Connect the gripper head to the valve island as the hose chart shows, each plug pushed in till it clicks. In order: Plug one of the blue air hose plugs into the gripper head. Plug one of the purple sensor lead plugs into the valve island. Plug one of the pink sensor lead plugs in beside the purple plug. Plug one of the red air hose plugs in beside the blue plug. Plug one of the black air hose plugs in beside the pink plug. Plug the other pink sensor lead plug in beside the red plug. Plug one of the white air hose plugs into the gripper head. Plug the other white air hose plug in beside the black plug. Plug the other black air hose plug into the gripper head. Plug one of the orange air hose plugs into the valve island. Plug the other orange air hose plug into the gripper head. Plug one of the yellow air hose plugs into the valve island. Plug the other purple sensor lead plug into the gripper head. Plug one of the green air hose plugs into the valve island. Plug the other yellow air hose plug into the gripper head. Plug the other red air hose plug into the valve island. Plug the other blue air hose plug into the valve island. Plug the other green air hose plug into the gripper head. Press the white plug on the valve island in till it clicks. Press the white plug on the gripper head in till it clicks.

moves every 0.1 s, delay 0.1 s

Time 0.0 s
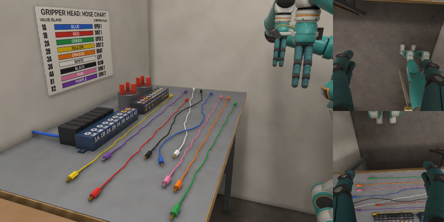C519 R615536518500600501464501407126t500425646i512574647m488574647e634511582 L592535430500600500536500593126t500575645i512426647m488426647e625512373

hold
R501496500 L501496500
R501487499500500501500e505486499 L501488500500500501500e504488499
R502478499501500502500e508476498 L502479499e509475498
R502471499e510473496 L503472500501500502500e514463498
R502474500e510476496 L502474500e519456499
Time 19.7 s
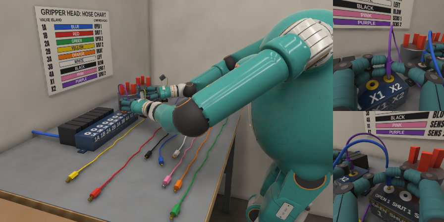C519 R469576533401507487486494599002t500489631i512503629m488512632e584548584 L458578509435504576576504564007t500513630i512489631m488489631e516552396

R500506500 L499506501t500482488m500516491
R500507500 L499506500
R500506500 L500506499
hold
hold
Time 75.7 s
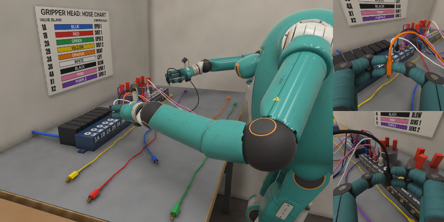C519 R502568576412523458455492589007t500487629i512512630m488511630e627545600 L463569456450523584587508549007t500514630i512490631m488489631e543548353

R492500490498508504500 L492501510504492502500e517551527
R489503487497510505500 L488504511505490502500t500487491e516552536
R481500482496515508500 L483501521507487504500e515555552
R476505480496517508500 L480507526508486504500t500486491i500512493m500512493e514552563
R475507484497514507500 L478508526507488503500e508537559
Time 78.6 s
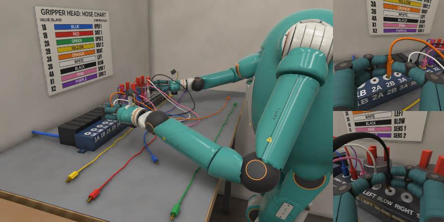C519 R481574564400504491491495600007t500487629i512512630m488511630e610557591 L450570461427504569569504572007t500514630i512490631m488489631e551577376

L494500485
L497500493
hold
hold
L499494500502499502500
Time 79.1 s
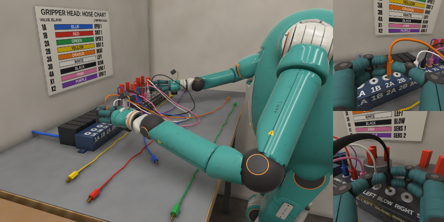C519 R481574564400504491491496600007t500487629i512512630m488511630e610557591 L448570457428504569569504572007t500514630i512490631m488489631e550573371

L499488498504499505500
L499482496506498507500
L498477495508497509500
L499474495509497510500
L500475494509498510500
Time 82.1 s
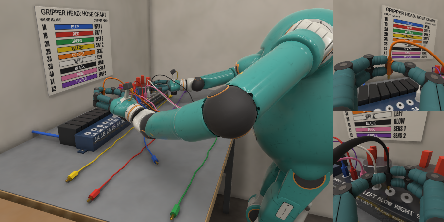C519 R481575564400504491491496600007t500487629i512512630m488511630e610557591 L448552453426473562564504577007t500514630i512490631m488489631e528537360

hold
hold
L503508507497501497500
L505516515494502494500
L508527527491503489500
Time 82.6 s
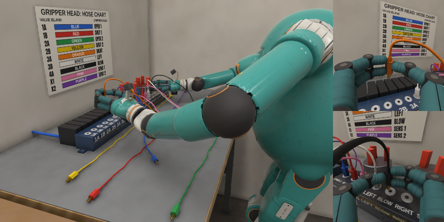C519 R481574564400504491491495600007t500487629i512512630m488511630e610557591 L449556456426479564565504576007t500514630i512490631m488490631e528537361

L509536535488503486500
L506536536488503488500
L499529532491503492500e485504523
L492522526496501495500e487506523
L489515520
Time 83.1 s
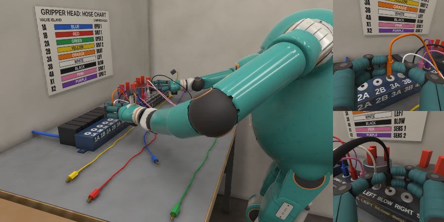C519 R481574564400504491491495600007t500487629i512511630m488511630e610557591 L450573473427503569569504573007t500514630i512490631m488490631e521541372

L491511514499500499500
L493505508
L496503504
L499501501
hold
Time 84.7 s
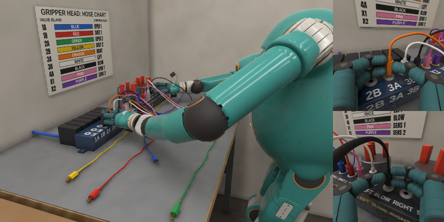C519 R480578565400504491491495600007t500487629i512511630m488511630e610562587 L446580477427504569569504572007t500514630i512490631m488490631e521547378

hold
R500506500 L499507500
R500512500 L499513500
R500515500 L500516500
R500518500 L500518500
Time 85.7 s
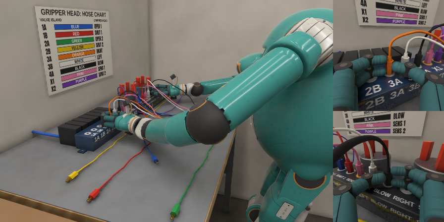C519 R480580565400503492492495600007t500487629i512512630m488511630e610565584 L446582477427503568569505573007t500514630i512490631m488490630e521548379

R501504500 L500505500
hold
hold
R500503500t500511492i500490494m500490494 L500504500t500487491i500511493m500511494
R501502500t500504497i500496498m500497498 L500503499t500495497i500504498m500504498
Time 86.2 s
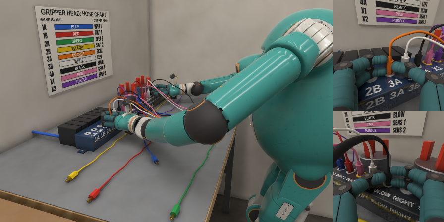C519 R480580565400504492491495600007t500487629i512512630m488511630e610564586 L446582477427504569569505572007t500514630i512490631m488490630e521548378

R503501500t500499500i500501500m500501500 L501501498t500501500i500499500m500499500
R506500501t500498500i500502500m500502500 L504500496t500502500i500498500m500498500
R512497501500499499500t500497500i500504500m500504500 L508497492t500504500i500496500m500496500
R519494502t500496500i500504500m500505500 L511494488500501499500t500504500i500495500m500495500
R527492505501497496500i500504500 L512491483498503498500t500504500i500494500m500494500
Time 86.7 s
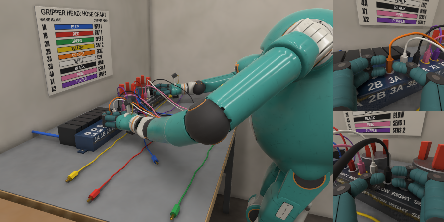C519 R485578566401505491491495599014t500484629i512515630m488515630e614560590 L449580474428505569569504572014t500517630i512486631m488486631e522546374

R534493508503493492500m500503500 L511489479495505496500t500502500m500496500
R540490513506488487500 L507485475492509494500
R545492515507485483500 L503483474489512492500
R545491516507485481500 L500483474488512491500
R543493515507485481500 L499484475489511491500
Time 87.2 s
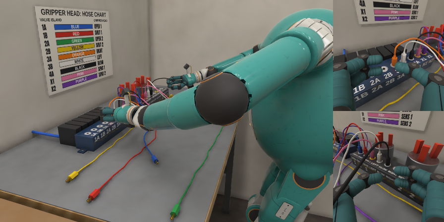C519 R505574571407527475471491595019t500481629i512517630m488518630e626537603 L452572462439521576579506561020t500519630i512482631m488482631e525531362

R544492516508484481500 L497485474488512491500
R547492517509482479500 L497485472485513490500
R550491519509481478500 L498485472482515491500
R552492520510482478500 L498487474480516493500
R554495520511483478500 L498493477476517495500
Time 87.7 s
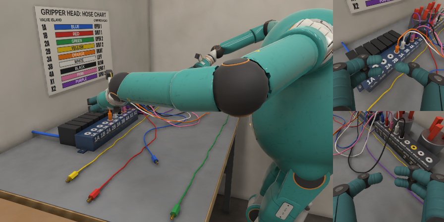C519 R532570580435563457440493580019t500481629i512517630m488518630e638507606 L451564447464552578592505539020t500519630i512482631m488482631e530524355

R556498520514484480500 L498497479473517497500
R559501520516484482500 L498500479471518498500
R561505520518486484500 L499501479471518498500
R563507520520487485500 L499501480470518499500
R564508520521487485500 L498501480470518499500
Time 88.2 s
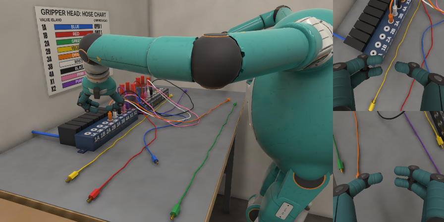C519 R564571591472590467419496559019t500481629i512517630m488518630e648490601 L451562434489586550599511503020t500519630i512482631m488482631e521514363

R561509520520487486500 L498502481471517499500
R556510518518488488500 L499504483473516499500
R547510515514490489500e511483487 L499506487478513499500
R534510510510493492500 L499508491484510499500
R520510506507496495500 L500509494490506500500
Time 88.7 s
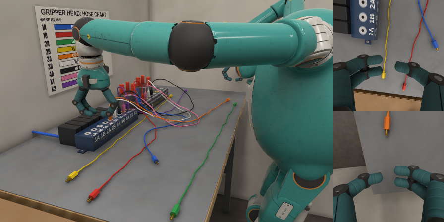C519 R596577601498600496408499538019t500481629i512517630m488518630e657474591 L450564423500600505595502469020t500519630i512482631m488482631e511509378

R510508503 L500507497495503500500
R503505501 L500505499
hold
hold
hold
hold
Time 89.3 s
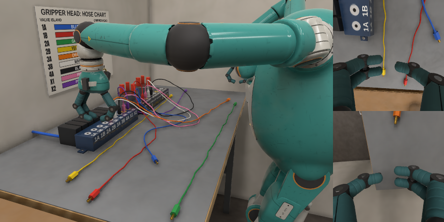C519 R599579602500600499407500537019t500481629i512517630m488518630e657474591 L450566422500600501594500467020t500519630i512482631m488482631e511510379

hold
R499499500
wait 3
B501502500
B503508500
B505516500
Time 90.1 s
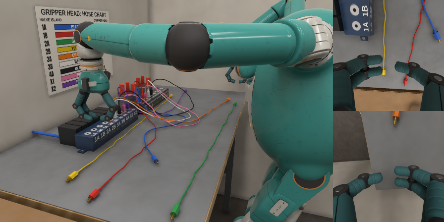C519 R598579602500600499407500537019t500481629i512517630m488518630e657474591 L450566422500600500594500467020t500519630i512482631m488482631e511510378

B507523500
B509528500
B510530500
B510529501
B509526501
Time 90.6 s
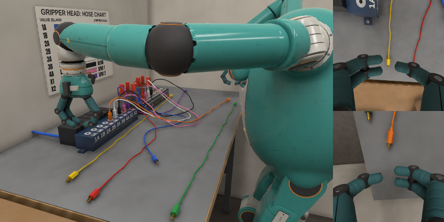C519 R589578590500600499407500537019t500481629i512517630m488518630e648474580 L441566410500600501594500467020t500519630i512482631m488482631e502510368

B507521500
B505514500
B502506500
hold
hold
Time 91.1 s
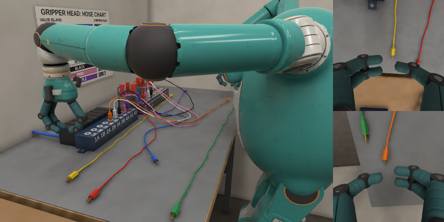C519 R583578584500600500407500537019t500481629i512517630m488518630e641474572 L435566403500600501594500467020t500519630i512482631m488482631e496510360

hold
hold
hold
hold
hold
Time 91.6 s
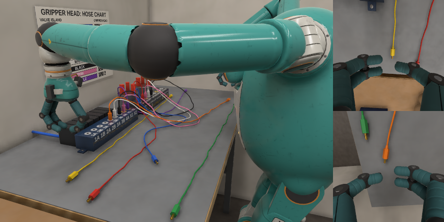C519 R583578584500600499407500537019t500481629i512517630m488518630e642474573 L435566404500600501594500467020t500519630i512482631m488482631e496510360

L500504500
L500511500
L500524500
L500535500
L500538500500500501500
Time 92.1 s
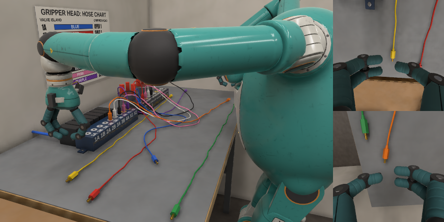C519 R583579584500600499407500537019t500481629i512517630m488518630e642474573 L435573404500600500594500467020t500519630i512482631m488482631e496512360

L500533500
L500522501
L500512500
L500505500
hold
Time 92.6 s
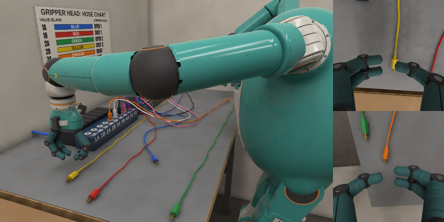C519 R583578584500600499407500537019t500481629i512517630m488518630e642474572 L435586404499600500594501467020t500519630i512482631m488482631e496519361

hold
R499504497500503500500 L502503495500499500500
R498511493500506501500 L505507490
R498519489500509501500 L506513487500499499500
R498524488500511500500 L505517488500499499500
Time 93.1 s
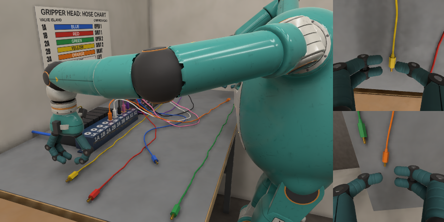C519 R583583581499600500410499545019t500481629i512517630m488518630e640476574 L437589400500600500595500468020t500519630i512482631m488482631e498520358

R497525489500511500500 L503519493
R498524491501508500500 L501517498
R499522495501504500500 L501512500
R499518499500501500500 L500507500
R500512500
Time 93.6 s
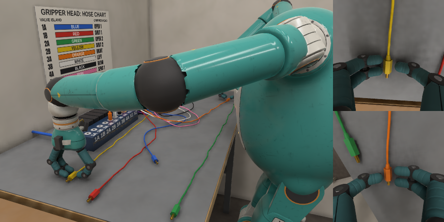C519 R582594577499600500416499555019t500481629i512517630m488518630e637484579 L438597398500600500595500468020t500519630i512482631m488482631e498523357

R501507500 L500501500
hold
hold
R500500500
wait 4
R501500500
hold
hold
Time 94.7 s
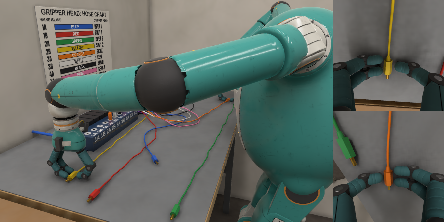C519 R582597578499600500416499555019t500481629i512517630m488518630e637487580 L438597398500600500595500468020t500519630i512482631m488482631e498524358

hold
Rt500506500i500495500m500495500 Lt500493500i500506500m500505500
hold
Ri500495500m500495500 Li500506500m500505500
Rt500499500i500499500m500500499 Lt500501499i500501499
Rt500505496i500495497m500495497 Lt500495496i500506496m500505497
Rt500512492i500490494m500490494 Lt500497497i500503497m500502498
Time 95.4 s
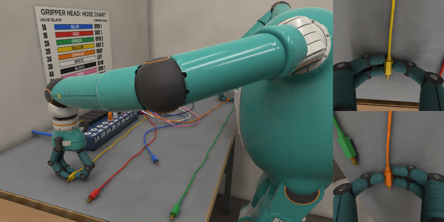C519 R582597578499600500416499555012t500485630i512514631m488514631e637486580 L438597398500600500595500468012t500515630i512486632m488486631e498524358

Rt500516489i500487492m500487493 Li500503499
Rt500514491 Lm500501500
Ri500489495m500489495 Lt500498500i500502500
R500500500t500514492i500488495 L500500500
R499498500t500514491i500488494 L500497500
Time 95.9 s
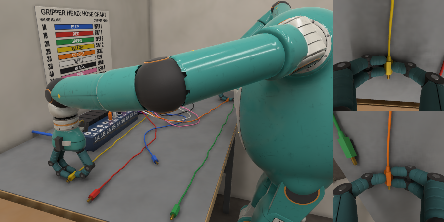C519 R582597578499600500416499555008t500487628i512512629m488512629e637486580 L438597398500600500595500468009t500514629i512488630m488487630e498524358

R499493500500501500500t500515491i500487494m500487494 L500492500
R495486500499503502500 L500485504504499499500t500497499i500503499m500503499e501491496
R488479500497505504500 L501478510511498498500e502490494
R478476499495508506500 L504474518519497496500t500496498i500504498m500503499
R467474499493513509500 L506472526527495494500m500504498
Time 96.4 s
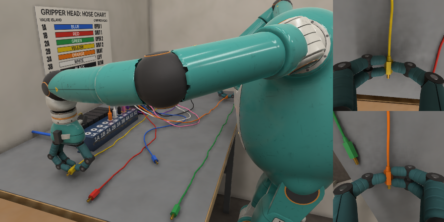C519 R579591577497600498419498558007t500488629i512512630m488512630e638483578 L438591401502600508595501470008t500513629i512488631m488488630e499521356

R459475498490516512500 L507473532533494492500t500495497i500505498
R454475499489518514500 L506471536538493491500t500494497m500505498
R452476499489519514500 L507473537539492492500i500506498
R452476498489520515500 L508476537538491494500
R453478497489519516500 L508481535533488496500t500493496i500507497m500506497e517525486
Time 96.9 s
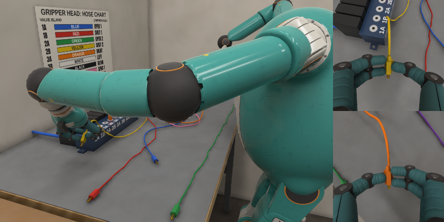C519 R554576576470594485444495583007t500488629i512512630m488512630e636484579 L442574422508571570599503485008t500513629i512489631m488488630e505529349

R454481498490517518500 L508487533527485499500t500492495i500507496m500507497e520524485
R454486498491514521500 L508493531521482502500e522523484
R456492498492511525500 L508498530516480504500t500491495i500508496e522520485
R457499497494509527500 L508502529513478504500e519517488
R456500497495509529500 L508501529513477505500t500490494i500509495m500508496e513512493
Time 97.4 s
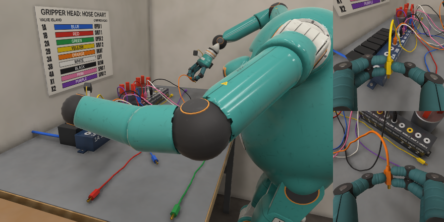C519 R528568575432572483471496596007t500488629i512512630m488512630e632491583 L446569441480536591598506519007t500513630i512489631m488489631e516540341

R457502496495508529500 L508502529512478505500
R459503498496508528500e489555510 L508501529512479505500t500489493i500510494m500509495
R460504498496508527500 L507501528512480505500e485496514
R461505499497508526500 L504503526511480504500e485511522
R462507497497506523500 L500507525508482503500t500488492i500511493m500510494
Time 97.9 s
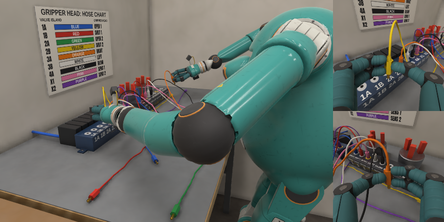C519 R506567574406532490488494599007t500488629i512512630m488512630e627513587 L449569455446515583584507553007t500513630i512489631m488489631e513539343

R464508497497505518500t500517489i500485492m500486492 L495508523506487502500
R469510497499504511500 L491509520504491502500t500487492i500512493m500511494
R475511498500502505500 L489511517
R481510499 L488509513t500486490i500512492m500512493
R488508499 L491506508501500500500
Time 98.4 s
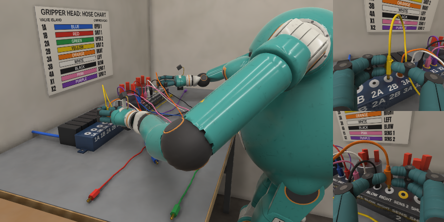C519 R486571573400504497497496600007t500488630i512512631m488512631e614543583 L445574468429504571571504570007t500513630i512489631m488489631e509552359

R494505500500500500500 L495504505
Lt500484489i500514491m500513492
R500501500
hold
Lt500483488i500515491m500514492
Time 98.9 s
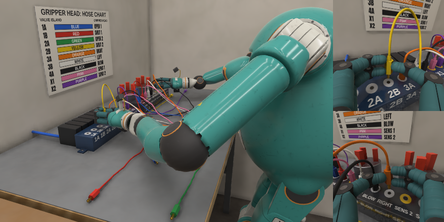C519 R484573573400504497497496600007t500488630i512512631m488512631e612544582 L443575469429504571571504570007t500513630i512489631m488488631e509553361

R500500500
hold
R500501500
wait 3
R500502501 L500502500
R500504501 L500504499
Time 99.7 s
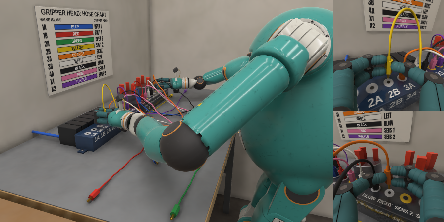C519 R484574573400504497497496600007t500488630i512512631m488512631e612544582 L443575469429504571571504570007t500513630i512489631m488488631e509553360

R499507500 L501505499
R499508500 L501505500
R499506500 L500505501
R499505501 L500505501
R499505500 L500505501
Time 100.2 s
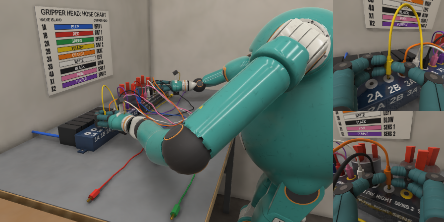C519 R483577573400504497497496600007t500488630i512512631m488512631e611546581 L443578469430504571571504570007t500513630i512489631m488488631e510555361

R499506499 L500506500
R499506500 L500505500
R500506500 L500505500
hold
hold
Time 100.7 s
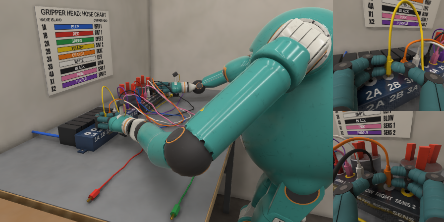C519 R483579573400503498497496600007t500488630i512512631m488512631e610547580 L444580470430504571571504570007t500513630i512489631m488489631e511557362

hold
R500507500 L500507499
R500513500 L500512499
R501517500 L499516499
R500519500 L499518500499499499500
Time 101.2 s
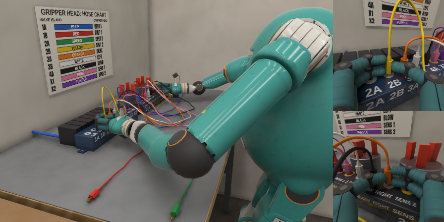C519 R483580573400502498498495600007t500488630i512512631m488512631e609549580 L444582470430502571571504570007t500513630i512489631m488489631e512559363

R500517500
hold
R500513500 L499511499
R500510500 L499508499
R500508500 L499506499
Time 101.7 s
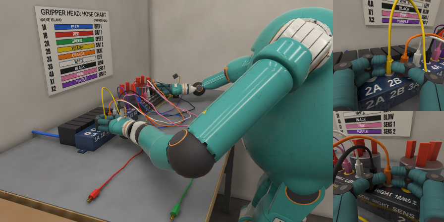C519 R483581573400502498498495600007t500488630i512512631m488512631e609549580 L444582470429504570570506571007t500513630i512489631m488489631e511559363

R500506500 L499504499
hold
hold
R498501501500500500500 L500507499501500499500
hold
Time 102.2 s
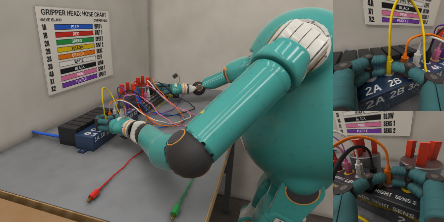C519 R483581573400503498497495600007t500488630i512512631m488512631e610549580 L444582470429504570571505571007t500513630i512489631m488489631e511558362

hold
hold
R499501500 L500506499
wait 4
R499503500t500508495i500493497m500493497
R500507500499500499500t500499500i500499500m500500501
R500508500t500498500i500502500m500502500
Rt500497500i500503500m500503500
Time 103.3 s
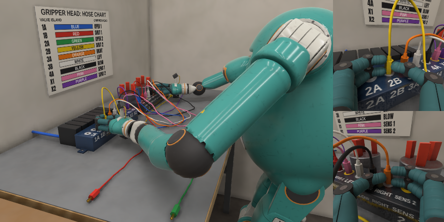C519 R483581573400503498498495600007t500487630i512512631m488512631e610549580 L444582470429504571571505571007t500513630i512489631m488489631e511558362

Rt500497500i500504500m500505500
hold
R501508500
Rm500505501
R501506501
R500504501m500505501
